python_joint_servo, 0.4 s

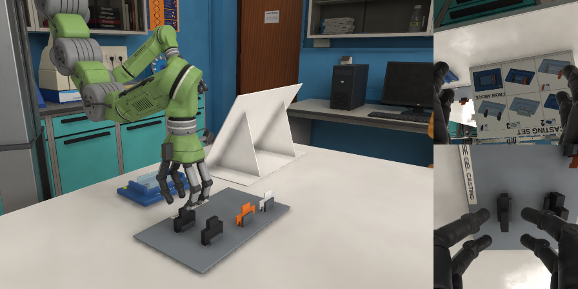R joints 61 23 15 73 125 142 120, 321 -633 980, 0 0 -100, 54 -84 0, 35, tips 18 -25 147, 18 26 146, -18 26 146, -18 -26 146. L joints -10 -14 55 91 152 141 -11, 484 17 1129, 24 -48 -85, 93 35 7, 126, tips 18 74 147, 18 -74 147, -18 -74 147, -18 74 147. Torso joints 842. Base. Camera 179 -1302 1297, 30 91 -28, 95 -31 0
right.servo_j([1.069, 0.395, 0.261, 1.266, 2.174, 2.485, 2.096])
right.gripper.move(0.035)
right.move_thumb(0.018, -0.025, 0.147)
right.move_index(0.018, 0.026, 0.146)
right.move_middle(-0.018, 0.026, 0.146)
right.move_ring(-0.018, -0.026, 0.146)
left.servo_j([-0.169, -0.247, 0.968, 1.589, 2.660, 2.464, -0.195])
left.gripper.move(0.126)
left.move_thumb(0.018, 0.074, 0.147)
left.move_index(0.018, -0.074, 0.147)
left.move_middle(-0.018, -0.074, 0.147)
left.move_ring(-0.018, 0.074, 0.147)
torso.move(0.842)
base.move(0.000, 0.000, 0.000)

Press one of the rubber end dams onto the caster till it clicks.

right.servo_j([1.065, 0.394, 0.255, 1.268, 2.178, 2.472, 2.108])
right.move_thumb(0.018, -0.026, 0.147)
left.servo_j([-0.170, -0.246, 0.968, 1.588, 2.659, 2.464, -0.193])
